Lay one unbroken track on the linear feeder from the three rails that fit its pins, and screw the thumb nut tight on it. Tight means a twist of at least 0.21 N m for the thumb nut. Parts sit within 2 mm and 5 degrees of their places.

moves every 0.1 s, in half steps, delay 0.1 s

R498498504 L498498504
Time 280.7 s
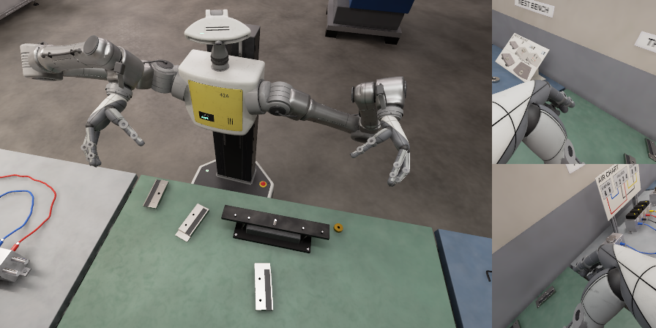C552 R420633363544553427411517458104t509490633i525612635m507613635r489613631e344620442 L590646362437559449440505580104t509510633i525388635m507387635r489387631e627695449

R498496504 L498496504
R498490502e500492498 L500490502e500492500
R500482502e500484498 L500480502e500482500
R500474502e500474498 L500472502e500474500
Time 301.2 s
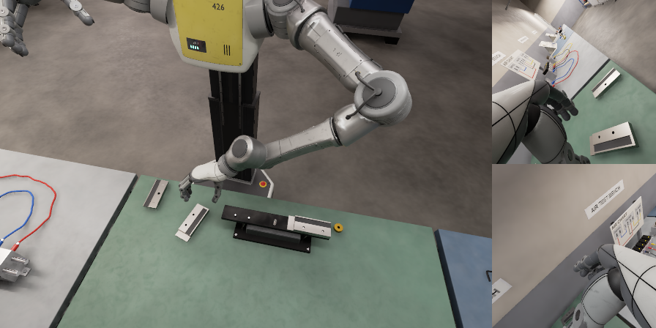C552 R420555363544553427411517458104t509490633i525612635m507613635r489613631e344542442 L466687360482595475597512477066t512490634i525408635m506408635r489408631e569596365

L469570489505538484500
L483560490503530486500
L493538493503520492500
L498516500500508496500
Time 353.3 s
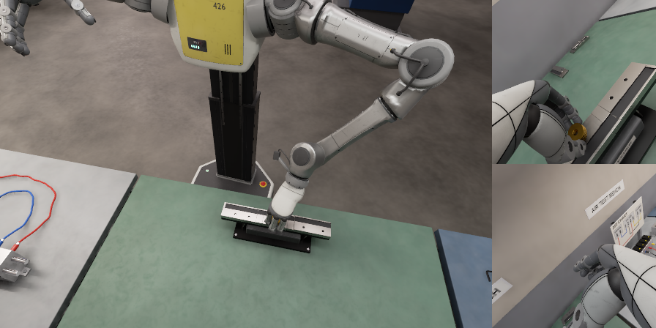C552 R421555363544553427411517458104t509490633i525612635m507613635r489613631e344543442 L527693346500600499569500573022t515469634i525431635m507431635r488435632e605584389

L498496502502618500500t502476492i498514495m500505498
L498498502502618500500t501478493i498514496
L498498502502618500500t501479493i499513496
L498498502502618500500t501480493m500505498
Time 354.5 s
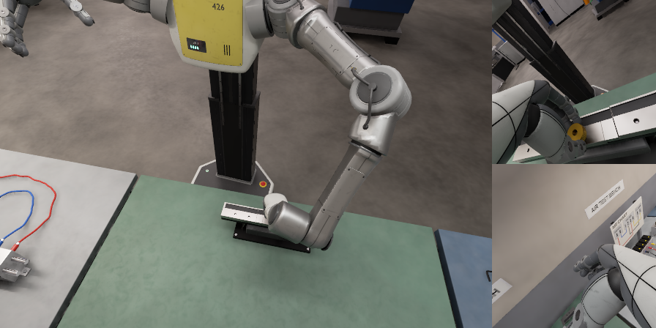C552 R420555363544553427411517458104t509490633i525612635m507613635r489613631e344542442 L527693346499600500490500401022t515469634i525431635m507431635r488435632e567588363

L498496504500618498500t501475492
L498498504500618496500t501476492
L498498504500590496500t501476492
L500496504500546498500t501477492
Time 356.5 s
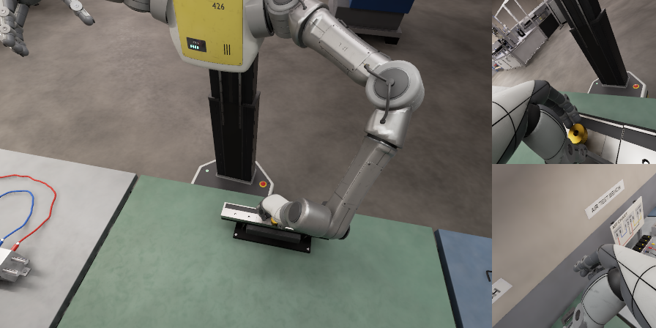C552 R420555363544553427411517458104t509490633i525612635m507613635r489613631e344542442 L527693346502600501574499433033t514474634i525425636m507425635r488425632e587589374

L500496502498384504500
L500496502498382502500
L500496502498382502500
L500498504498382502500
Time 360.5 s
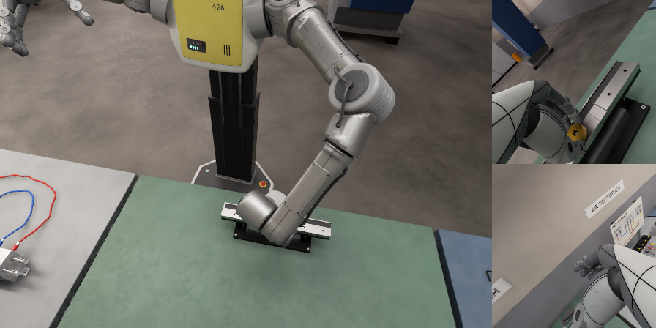C552 R420555363544553427411517458104t509490633i525612635m507613635r489613631e344542442 L527693346499600500426499433021t515469633i525432635m506431635r488435632e558584360

L498496504498544498500t501477492
L500496504500512498500t500478493
Lt500478493i497515495
L500498504t500478493
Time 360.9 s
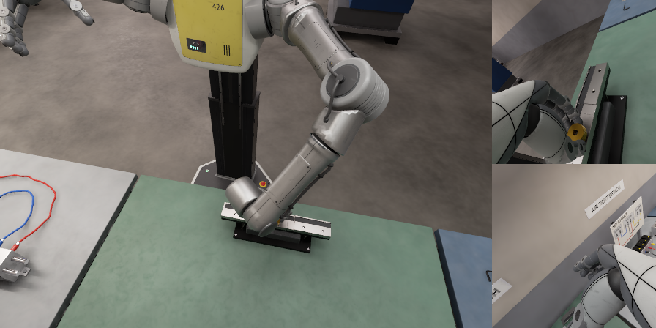C552 R420555363544553427411517458104t509490633i525612635m507613635r489613631e344542442 L527693346500600500414500448021t515469633i525432635m506431635r488435632e556582360

L500498504500502500500t500489497i499507498m500503499
Lt500500499i501500500m500500501
L500498504500476500500t500501500i501499500m500499500r500499500
L500498504500432500500
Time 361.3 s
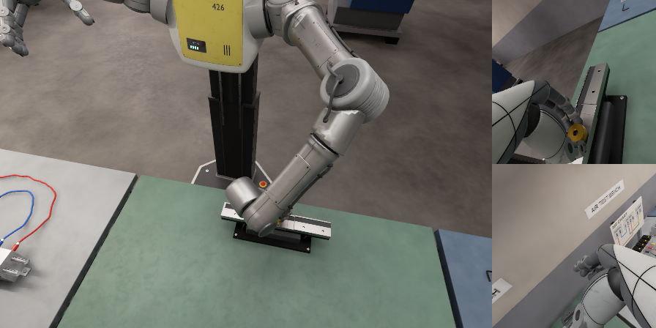C552 R420555363544553427411517458104t509490633i525612635m507613635r489613631e344542442 L527693346500600500417500444024t515471633i526430636m506430636r488435632e556583360

L500498502500400500500i499499500m500499499r500498500
L502500502500390500500t500501500m500498500r500498500
L502500502500388500500t500503500i500497500m500496500r500496500e556528521
L502498502500386502500
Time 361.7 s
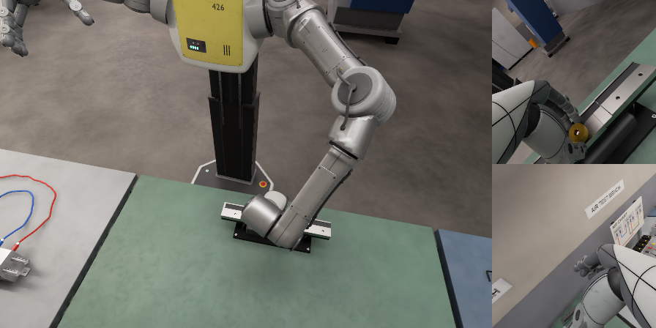C552 R420555363544553427411517458104t509490633i525612635m507613635r489613631e344542442 L527693346501600500476501403029t515473634i525428636m506428635r488432632e566589363

L500498502498388502500
L502498502498388502500i500498500m500499500r500496500
L502498502498388502500r500494500e582502545
L502496502500388502500i499499500
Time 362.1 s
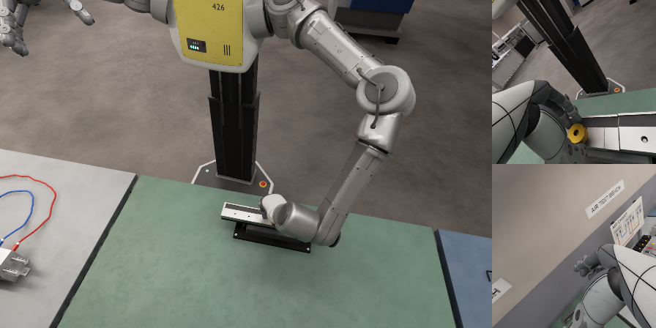C552 R420555363544553427411517458104t509490633i525612635m507613635r489613631e344542442 L527693346501600500553499415033t515474634i526425636m506425635r488427632e582590371

L500496502500388502500
L500498502498386504500t500500501
L500498504498386504500
L502496504498386502500
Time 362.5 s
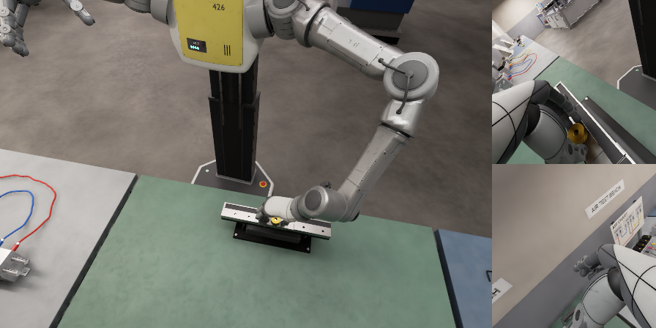C552 R420555363544553427411517458104t509490633i525612635m507613635r489613631e344542442 L527693346501600501598499478033t514474634i525425636m506425635r488425632e598588382

L500496504498388502500
L498496504498388502500
L498496504498388502500
Re498502498 L498496502496388500500e498492498
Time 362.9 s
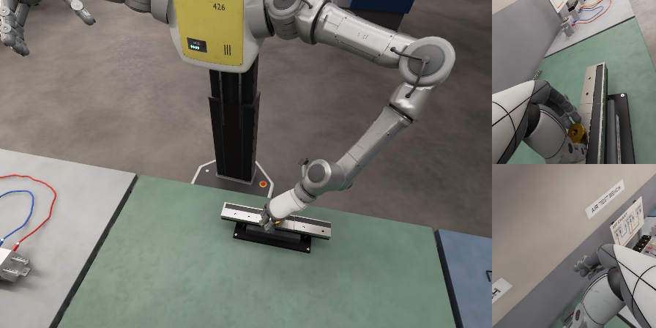C552 R420555363544553427411517458104t509490633i525612635m507613635r489613631e344542442 L527693346500600501584499555033t514474634i525425636m506425635r488425632e604583388

L498498504496388500500
L499500506498388498500t500498500i500501500r500501500e478526476
L499498506498416498500t501495500i500505500m500503501r500505500
L497498506498458498500t501492500i500508500m500506501r500508500
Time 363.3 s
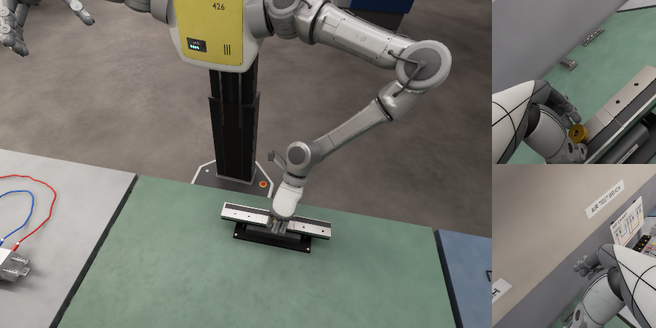C552 R420555363544553427411517458104t509490633i525612635m507613635r489613631e344543442 L527693346499600501526499597030t515472635i525427636m506426635r488426632e601586386

L498498504498488498500t501494500i500506500m500509500
L498498504498498498500t500500499i500501500m500506500r500506499
Lt501488497i499507498m500503498r500505499
L500498504500498500500t503472490i498516494m500507496
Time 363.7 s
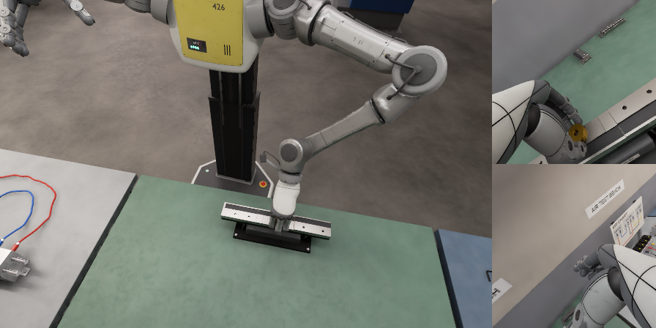C552 R420555363544553427411517458104t509490633i525612635m507613635r489613631e344543442 L527693346500600500520500598024t515471634i525430636m506431636r488435631e600587385

L498498502500526500500t505458482i497524491m500511494
L496496502500572500500t506457480i497526490m500513495e517478517
L496496502498606500500t505457480
L498496502500618502500t505458480i495524490
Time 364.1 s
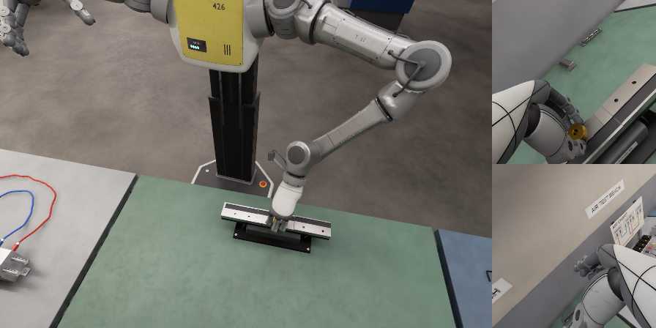C552 R421555363544553427411517458104t509490633i525612635m507613635r489613631e344542442 L527693346500600500558500582020t515468634i528434635m506431635r488437631e604584388

L498496502500618500500t505458480i494521491m500513494
L498498500500618500500t505460481
L498498500500618500500t505461483m500512495
L498496500502618500500t505462483i495521492e456530456
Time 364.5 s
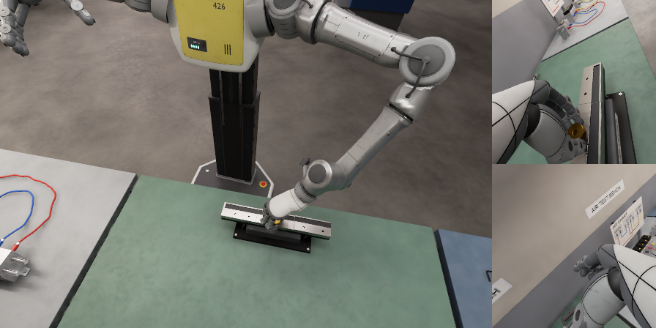C552 R420555363544553427411517458104t509490633i525612635m507613635r489613631e344542442 L527693346500600499599500512020t516468634i527433635m506431635r488437631e602586387

L496498502502618500500t505463484i495520492
L496498502502618500500t504463484
L496496502500618498500t504464484
L496498502500618498500t504464484
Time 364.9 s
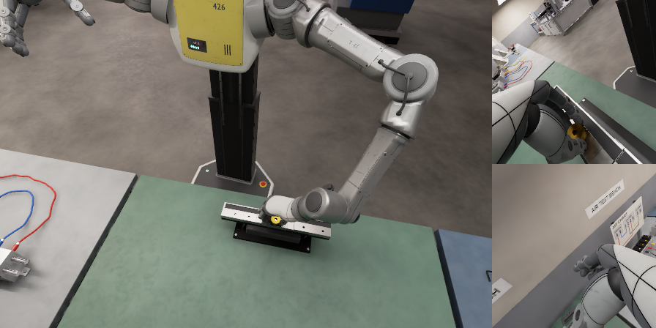C552 R420555362544553427411517458104t509490633i525612635m507613635r489613631e344542442 L528693346499600499576500435020t516468634i526432635m506431635r488437631e590591376

L496498504500616498500t504464485e403506440
L496498504500616498500t504464485
L496498504500618496500t504464484
L496498504500618496500t504464484
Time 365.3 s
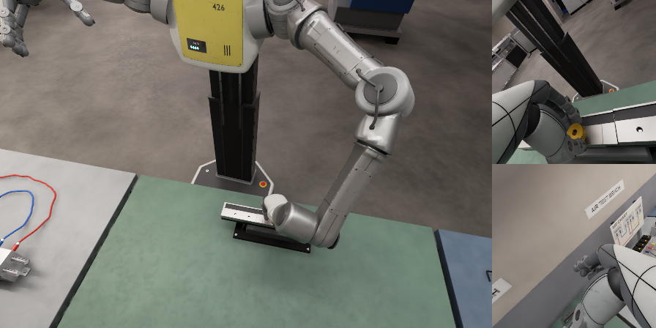C552 R420555363544553427411517458104t509490633i525612635m507613635r489613631e344542442 L527693345499600500504500400020t516468634i526432635m506431635r488437631e573591366

L496498506500618496500t504464485
L497498506500618498500t505464484e424470473
L497496506500608498500t505463484
L500496504500590498500t505463484i496521491
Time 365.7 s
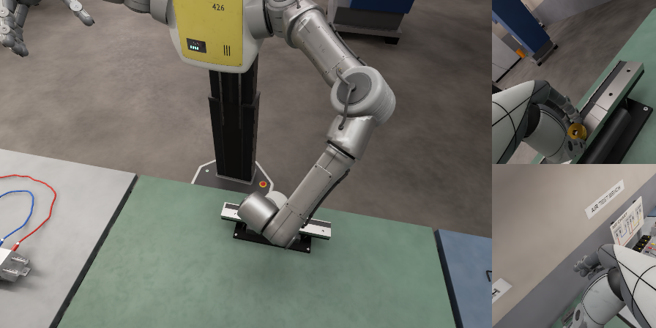C552 R420555363544553427411517458104t509490633i525612635m507613635r489613631e344542442 L527693346499600500431499427020t516468634i526431636m506432635r488437631e559585361

L500498504500560498500t505463484i496523491m500511496
L502498504500530498500t505463484
Lt505462483i496525490
Lt505463483m501509496
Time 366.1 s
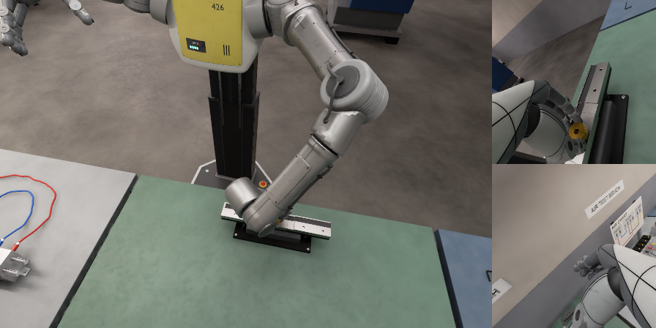C552 R420555363544553427411517458104t509490633i525612635m507613635r489613631e344542442 L527693346500600501415500448020t516468634i525430636m506433635r488437631e556583360

Lt504465486i497524491m501508496
Lt502482495i500512497m500504499
L502498500498502500500t500499500i501500500m499500500
Lt500501500r500499500
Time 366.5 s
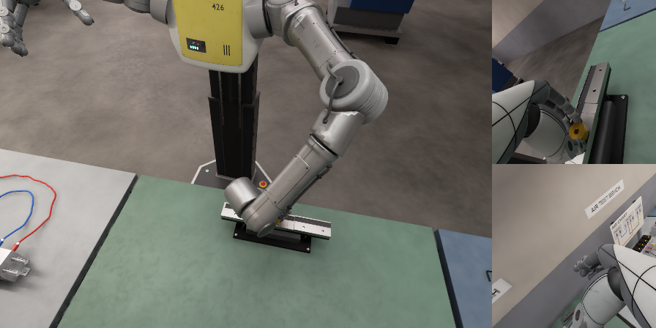C552 R420555363544553427411517458104t509490633i525612635m507613635r489613631e344542442 L527693346500600500414500448022t515469634i525429636m505433635r488437631e556583360

L502498500i500499500m500499500
L502498500500474500500r500498500
L502498500500430500500t500500499i500499500m501498500r500498500
L502498502500396500500t499504499i499495499m501495499r500494500
